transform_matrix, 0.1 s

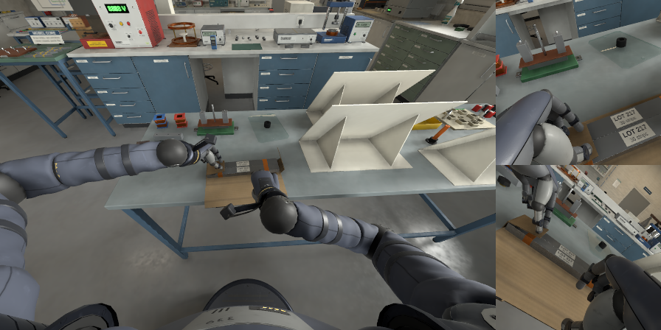R 428 -28 49, 29 4 -96, 95 10 30, 29, tips 15 16 124, 15 77 125, 6 43 74, -10 40 66, -21 39 60. L 549 106 47, 5 -45 -89, -99 -11 0, 9, tips 15 -30 125, 15 -64 125, 7 -44 74, -10 -40 66, -21 -39 60. Base. Head 0 49. Camera 128 0 517, 66 0 -75, 0 -100 0
right matrix: -0.107 0.950 0.294 0.428 0.994 0.101 0.036 -0.028 0.005 0.296 -0.955 0.049; gripper: 0.029; thumb: 0.015 0.016 0.124; index: 0.015 0.077 0.125; middle: 0.006 0.043 0.074; ring: -0.010 0.040 0.066; little: -0.021 0.039 0.060
left matrix: 0.097 -0.994 0.048 0.549 -0.889 -0.109 -0.445 0.106 0.448 0.001 -0.894 0.047; gripper: 0.009; thumb: 0.015 -0.030 0.125; index: 0.015 -0.064 0.125; middle: 0.007 -0.044 0.074; ring: -0.010 -0.040 0.066; little: -0.021 -0.039 0.060
base: 0.000 0.000 0.000
head: 0.000 0.850

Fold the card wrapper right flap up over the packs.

left matrix: 0.098 -0.994 0.048 0.549 -0.877 -0.109 -0.469 0.105 0.471 0.004 -0.882 0.044; index: 0.015 -0.065 0.126; middle: 0.006 -0.044 0.075
